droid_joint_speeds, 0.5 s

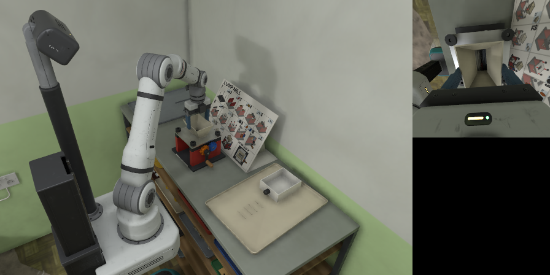R joints -37 26 99 0 56 -57, 485 320 186, -1 0 -100, 100 6 -1, 89. Torso joints 493. Base. Camera -123 -750 1018, 42 68 -60, 85 -52 0

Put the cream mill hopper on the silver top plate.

[-0.01, 0.00, 0.02, -0.01, -0.03, 0.02, 0.28, 0.000, 0.000, 0.000, 0.000]
